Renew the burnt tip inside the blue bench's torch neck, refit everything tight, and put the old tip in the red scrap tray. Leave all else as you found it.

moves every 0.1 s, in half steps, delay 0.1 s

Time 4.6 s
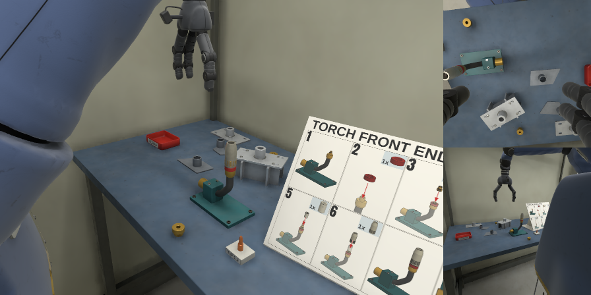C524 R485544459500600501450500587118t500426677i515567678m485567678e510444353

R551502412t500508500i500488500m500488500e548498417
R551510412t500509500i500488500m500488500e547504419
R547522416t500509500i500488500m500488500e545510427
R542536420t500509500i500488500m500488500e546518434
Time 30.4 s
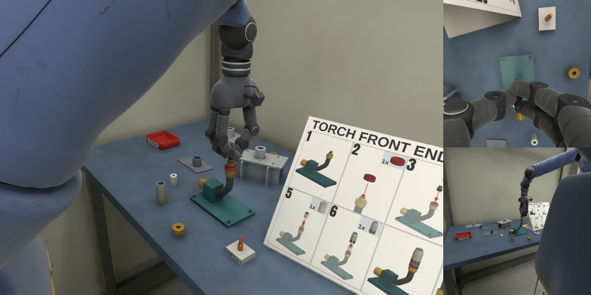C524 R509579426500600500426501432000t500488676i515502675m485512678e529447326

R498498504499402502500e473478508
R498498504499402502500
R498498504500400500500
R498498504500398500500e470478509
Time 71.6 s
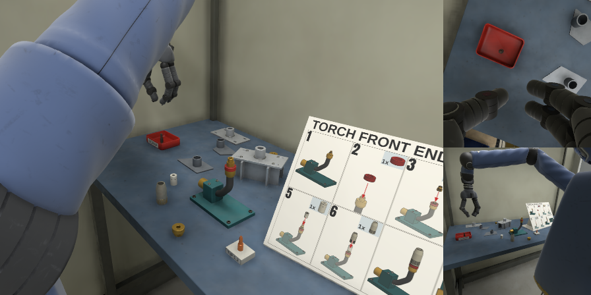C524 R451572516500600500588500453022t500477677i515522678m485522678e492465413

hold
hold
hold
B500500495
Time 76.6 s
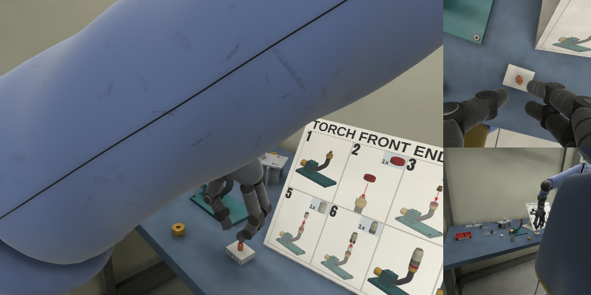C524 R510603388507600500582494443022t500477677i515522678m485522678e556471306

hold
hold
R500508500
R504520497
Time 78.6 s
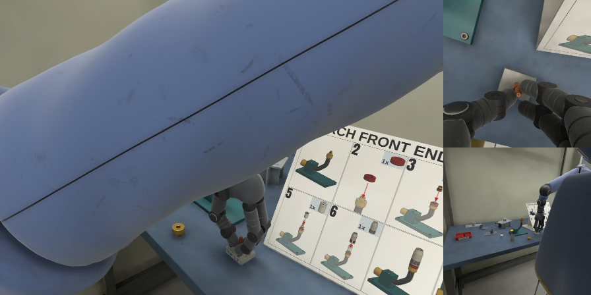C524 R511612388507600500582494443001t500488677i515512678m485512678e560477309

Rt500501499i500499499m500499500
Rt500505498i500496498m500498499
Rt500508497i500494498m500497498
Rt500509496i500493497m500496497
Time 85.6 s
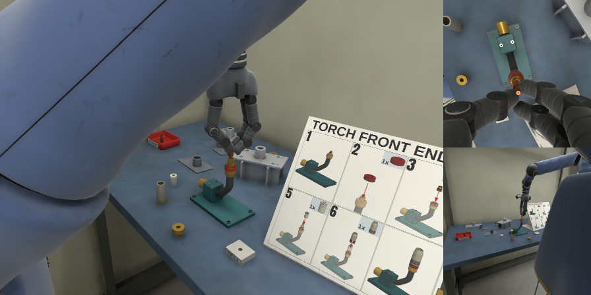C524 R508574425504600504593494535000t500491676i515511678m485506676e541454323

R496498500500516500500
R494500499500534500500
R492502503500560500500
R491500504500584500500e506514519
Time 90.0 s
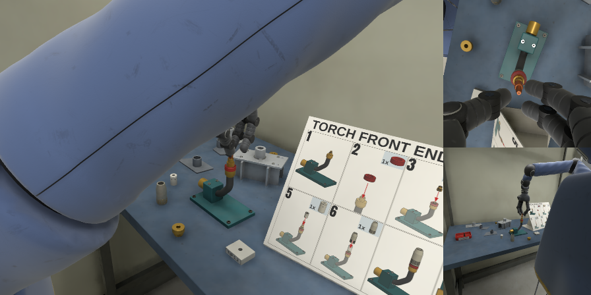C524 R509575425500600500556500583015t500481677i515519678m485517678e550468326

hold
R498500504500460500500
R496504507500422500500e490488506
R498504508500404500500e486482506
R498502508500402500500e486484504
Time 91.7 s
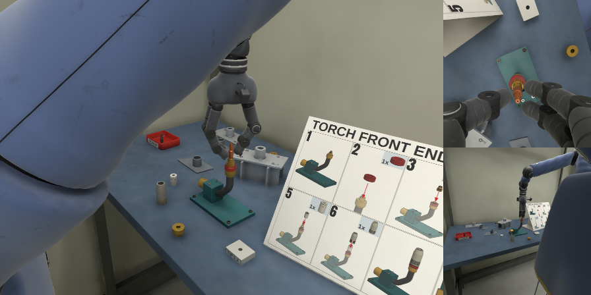C524 R507578429500600500405500467015t500480677i515518678m485518678e538453330

R495498497499402502500e481480497
R493498496499400502500
R493498496500402500500e482480495
R494496494502402501500e480478494
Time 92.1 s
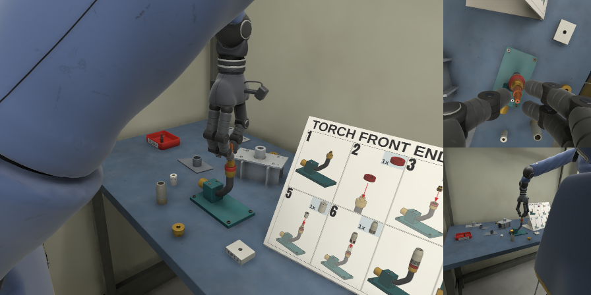C524 R506578428500600499452499412015t500480677i515518678m485518678e533448329

R495496493499402502500e480478494
R497498494499402502500e480480496
R498500495500402500500
R500498496502402501500e478482495
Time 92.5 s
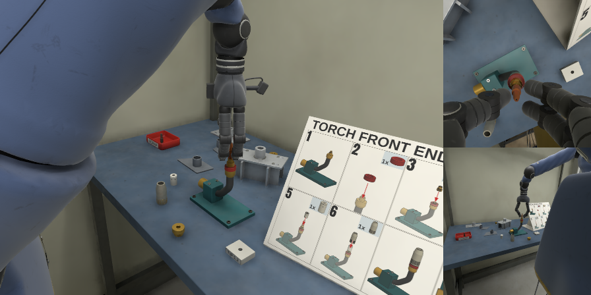C524 R505578427500600499524499403015t500480677i515518678m485518678e528443329

R500498496499402502500
R503496495499402502500
R502496496500400500500e479482498
R504498497502402501500e473480499
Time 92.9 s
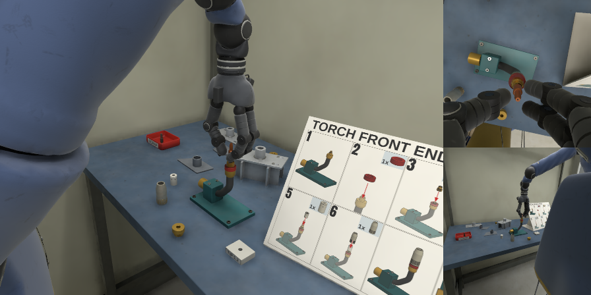C524 R506578425500600499583499444015t500480677i515518678m485518678e523439328

R503498499500402500500
R503498499499400502500
R504498502499404502500t500502500i500498500m500498500e475484505
R504498502500422500500t500505500i500495500m500495500
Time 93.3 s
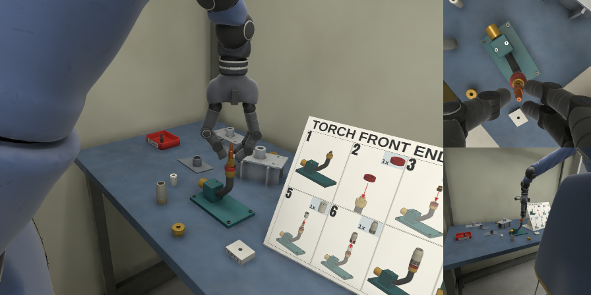C524 R507578425500600499597500524015t500480677i515518678m485518678e515433328

R502498501500444500500t500505500
R499496502500470500500t500505500i500495500m500495500
Rt500505500i500500499m500495500
R496498500500498500500t500505500i500500499m500495500
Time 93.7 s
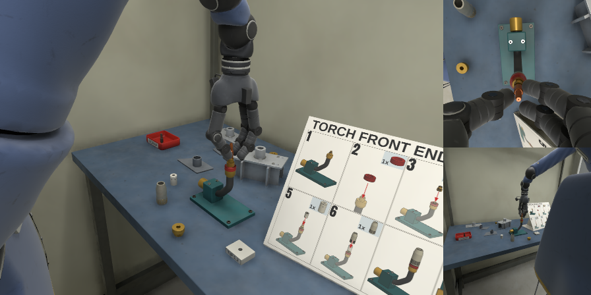C524 R508578425500600499583500556006t500486677i515515679m485513678e512432329

Rt500500499m500495500
Rt500502499i500495499m500499499
R497498501500512500500t500505497i500491498m500497498
R495498502500528500500t500507497i500491497
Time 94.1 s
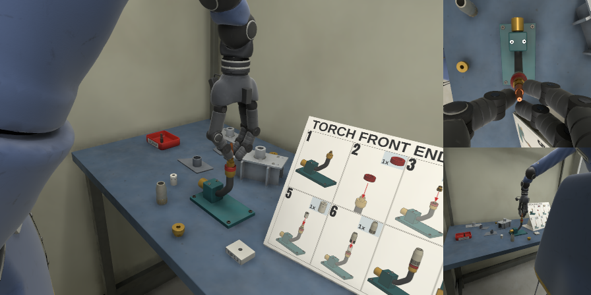C524 R508578425500600499582500557002t500487676i515516678m485508678e512432329

R493498501500554500500t500505498i500494498m500499499e519510499
R491498500501580498500t500505498i500493498
R490498502501596498500t500506497m500499499
R492498503501600498500t500507497i500492497m500498499e532524499
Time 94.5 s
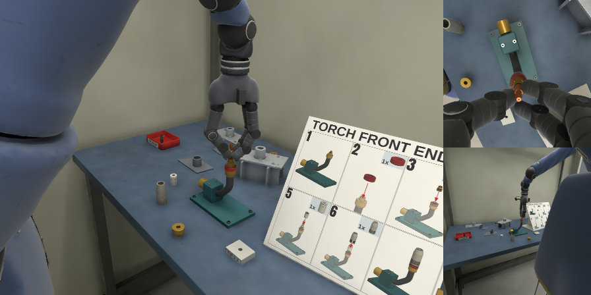C524 R507578425500600500598500522000t500489676i515515678m485507676e516434328

R492498503498600499500t500508497i500491497m500497499
R491498504498600499500
R493498505501598498500e529524502
R494498506501598498500e524522501
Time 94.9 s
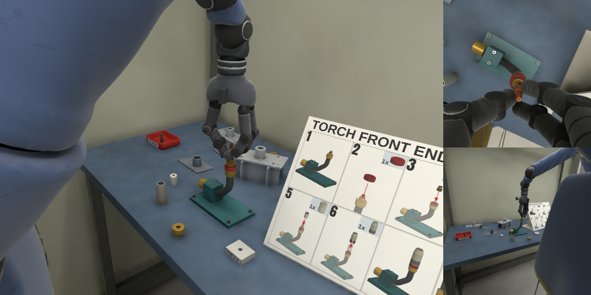C524 R506578426500600499586500450000t500489676i515514678m485504675e523439328

R496498507500598500500e525524504
R496498507500598500500e527524505
R499498506499600497500
R499498506499600497500
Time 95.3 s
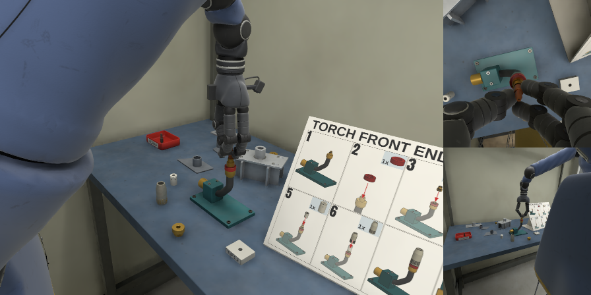C524 R505578427500600500530500405000t500489676i515514678m485504675e528443328

R500498504501600498500e527526505
R502498505501598498500
R503498504498600499500e522526505
R503498504498600499500
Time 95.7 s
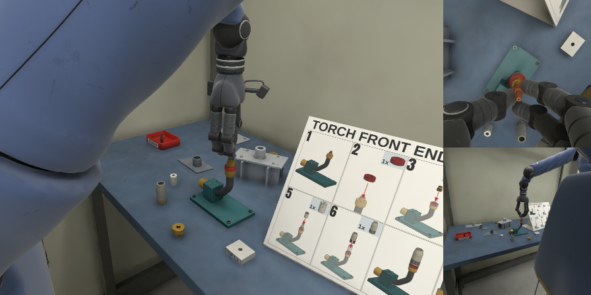C524 R505578428500600500458500409000t500489676i515514678m485504675e533448329

R504498502499598497500e523524503
R503498499501600498500
R503498499501600498500e523524499
R504498497498600499500
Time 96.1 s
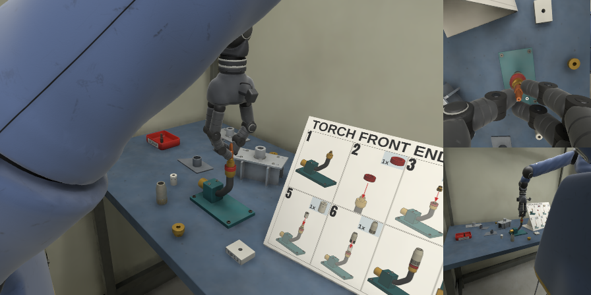C524 R507578429500600500408500462000t500489676i515514678m485504675e538454330

R502498496498600499500e521524502
R502498496500600500500
R500498496501598498500e522524498
R501498494498600499500
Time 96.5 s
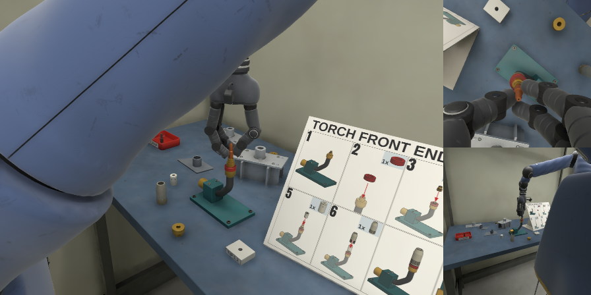C524 R508578429500600500406500535000t500489676i515514679m485504675e543459329

R498498495498598499500e516522499
R498498495500598500500
R497498494501596498500e518522496
R497498494499596497500
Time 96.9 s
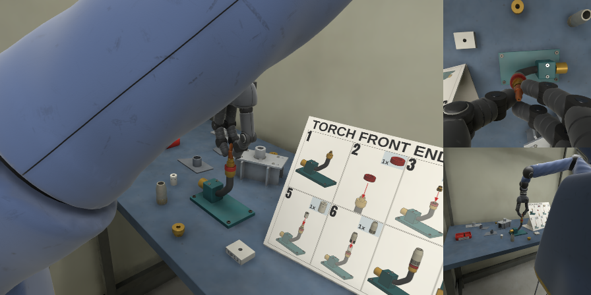C524 R509578428500600500454500589000t500489676i515514679m485504675e547463329

R494498494498596499500e515520501
R493498496500594500500t500507497i500491496e515522497
R493498496500580500500t500503499i500496499e505506496
R494498499500558500500t500500499i500501500m500501500e491484495
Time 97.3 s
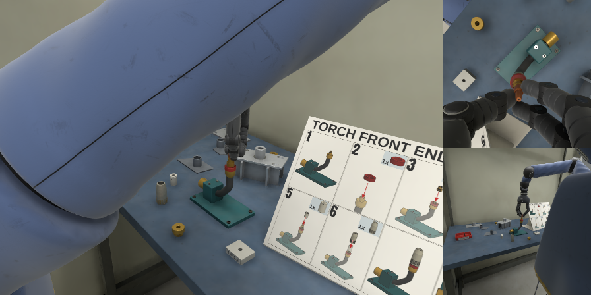C524 R509578426500600500523500597000t500489676i515514679m485504675e550467328

R495498502501532498500t500498500i500502500m500502500e486480497
R496498500t500498500i500503500m500503500
Rt500497500i500504500m500505500
Rt500494500i500504500m500509501
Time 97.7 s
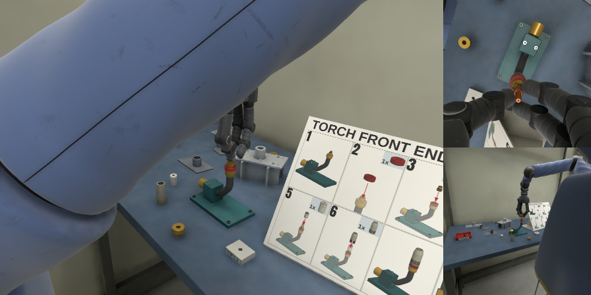C524 R508578426501600500550500587003t500486677i515516679m485506675e548464327

Rt500494500i500502500m500509502
Rt500496500m500508502
R496498503500490500500t500499500i500499500
R498498504499456502500m500503501
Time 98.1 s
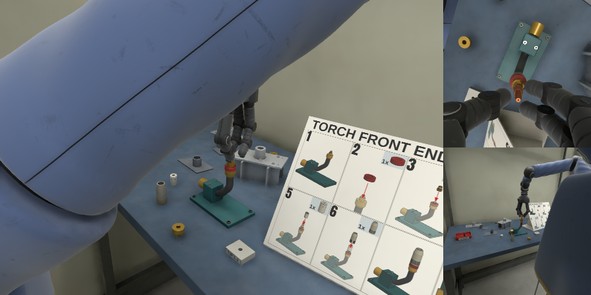C524 R509579426500600500550500587014t500480677i515519679m485515677e548464327

R500498504499420502500e487484502
R499498506500404500500
R496496507500402500500
R496498507500402500500e484482505
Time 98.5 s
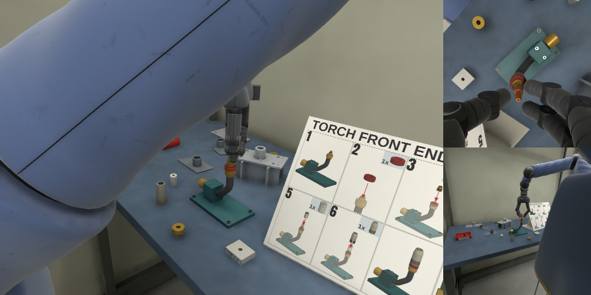C524 R509578427500600500502500600015t500480677i515518679m485517678e545461328

R496498507500404500500e479478505
R494496506500402500500e479478505
R493498505500402500500e482482504
R493498505500402500500e482480504
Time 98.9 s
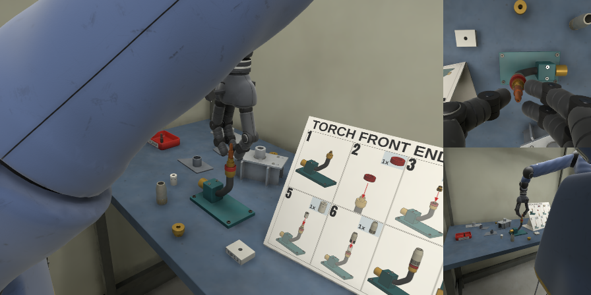C524 R509579428500600500435500576015t500480677i515518679m485517678e541456329

R492498503499402502500e482480504
R490498502499402502500
R490498502500402500500e481480501
R490496502502402501500e478478500
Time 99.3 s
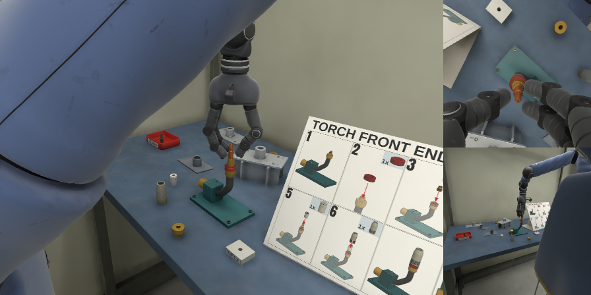C524 R507579429500600499400500504015t500480677i515518679m485517678e535450330

R491496500500402500500e478478500
R492498498500404500500e478480500
R492498498499402502500e478480500
R493498496499404502500e479480498
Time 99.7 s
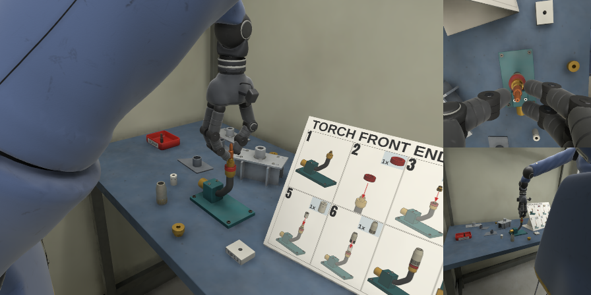C524 R506579429500600500418500443015t500480677i515518679m485517678e531446330

R494498494500404500500e479480498
R494498494502402501500e480480496
R496496495502402501500e477480497
R497498494500404500500
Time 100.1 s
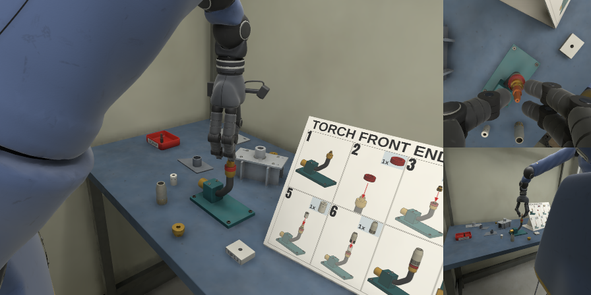C524 R505578428500600500478500403015t500480677i515518679m485517678e525441329

R497498494499404502500e478482500
R498498495499402502500
R500496496500402500500e473482499
R500498496500402500500
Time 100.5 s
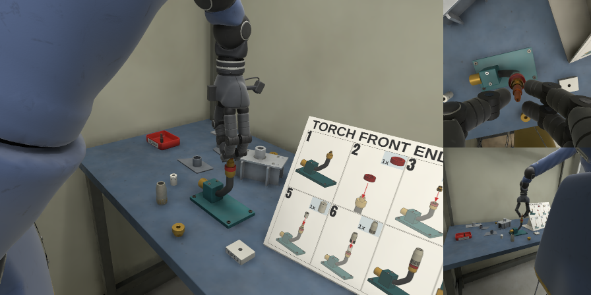C524 R505579426500600499548499412015t500480677i515518679m485517678e520437329

R502498496499404502500e475482500
R504498497499402502500
R504498497502400501500e473482504
R503496499502402501500
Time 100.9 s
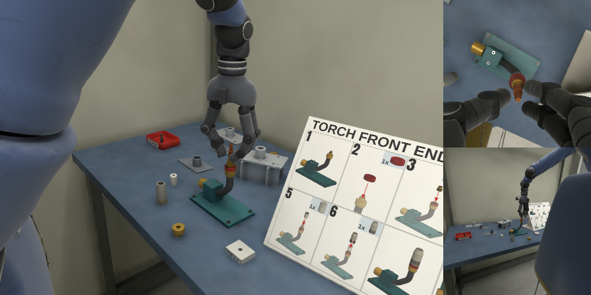C524 R506579425500600499594499467015t500480677i515518679m485517678e513432329

R503496499500402500500e471484507
R504498502499406502500t500503500i500495499m500497500
R504498502499426502500t500505500i500494499m500496500e495498504
R502498501500450500500t500505500m500496500e520510497
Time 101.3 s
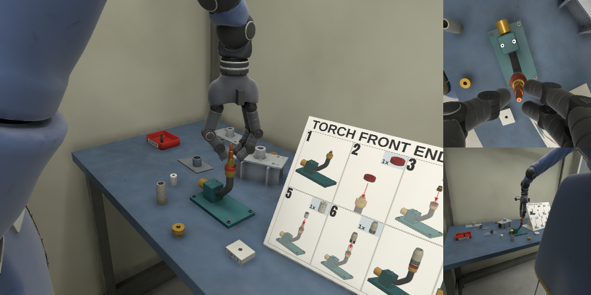C524 R507578425500600499592500538014t500481677i515517678m485517678e507429330

R500498500500474500500t500505500i500499500m500496500
Rt500505500i500501500m500496500
Rt500505500m500496500
Rt500499500m500496500
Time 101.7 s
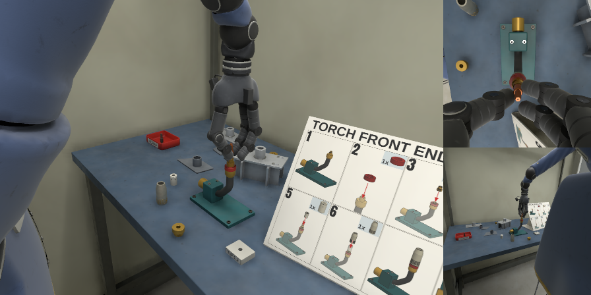C524 R508578425500600500581500559005t500487677i515515678m485512678e509430330

R497498501500502500500t500501499i500499499m500499500
R497498501500514500500t500504498i500495498m500499499
R495498502501532498500t500509497i500493498m500497498
R493498501501560498500t500507498i500495499m500498499
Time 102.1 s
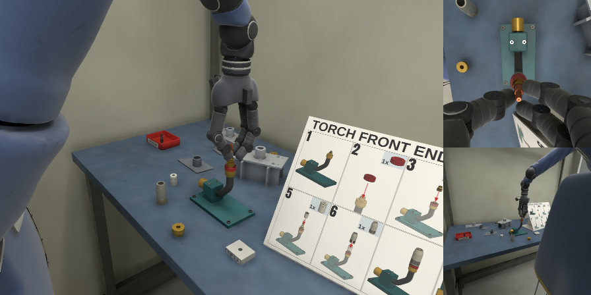C524 R508578425500600499583501555003t500487677i515515678m485509678e509430330

R491498500501584498500
R492498503500596500500t500506497i500494498m500499500e533522497
R492498503498600499500t500507496i500493497m500498499
R491498504499602497500t500509496i500493497m500497499
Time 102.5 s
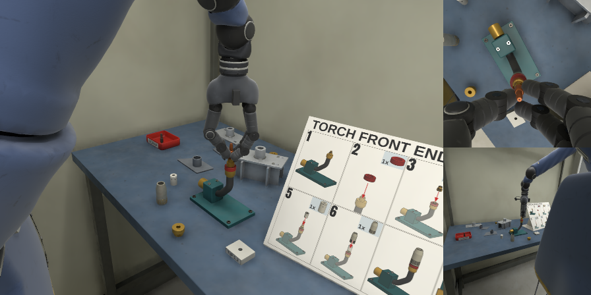C524 R507578425500600500600500503000t500489677i515515678m485507677e515433328

R493498505501600498500i500492497
R495498504501600498500m500498499e530524498
R495498504500600500500
R496498507498600499500e527522505
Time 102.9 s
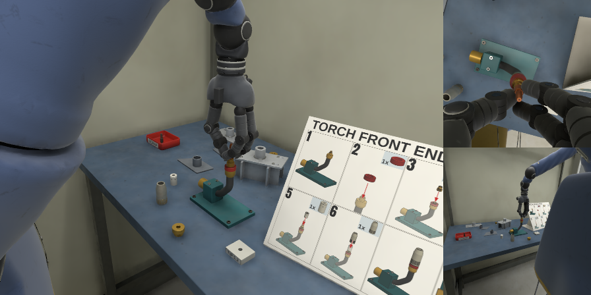C524 R505579426500600500575500434000t500489676i515514678m485505676e522438328

R496498507499602497500e526522507
R499498506499600497500e527524505
R499498506501600498500
R500498504501600498500e528526503
